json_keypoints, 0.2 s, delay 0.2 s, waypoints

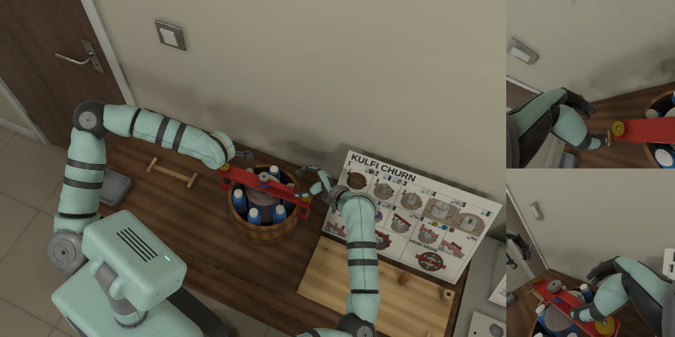R 581 -65 254, -41 74 -52, 87 49 0, 52, tips 13 7 104, 18 71 105, 3 71 105. L 511 152 288, 0 0 -100, -63 -77 0, 38, tips 13 -14 104, 18 -64 105, 3 -65 105. Base. Camera 64 -359 1352, 38 33 -86, 61 -79 -4
{"right": {"points": [631.1, -154.3, 316.8, 550.0, -82.7, 253.8, 612.6, -47.6, 253.9], "thumb": [12.7, 7.0, 104.5], "index": [18.1, 71.4, 105.2], "middle": [3.4, 71.5, 105.3]}, "left": {"points": [510.7, 152.4, 408.4, 492.2, 130.2, 288.4, 528.8, 174.7, 288.4], "thumb": [12.7, -14.5, 104.4], "index": [17.5, -64.3, 105.5], "middle": [3.1, -65.1, 105.2]}, "base": [0.0, 0.0, 0.000]}

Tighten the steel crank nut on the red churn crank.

{"right": {"points": [631.0, -154.1, 316.9, 549.6, -82.7, 253.8, 612.9, -47.3, 253.9], "thumb": [13.1, 6.5, 104.4], "index": [18.1, 71.6, 105.2]}, "left": {"points": [514.6, 138.7, 407.0, 499.7, 113.9, 287.0, 528.8, 163.6, 287.0], "thumb": [12.6, -15.2, 104.4], "index": [17.6, -64.0, 105.4], "middle": [3.0, -64.7, 105.2]}, "base": [0.2, 0.2, -0.001]}
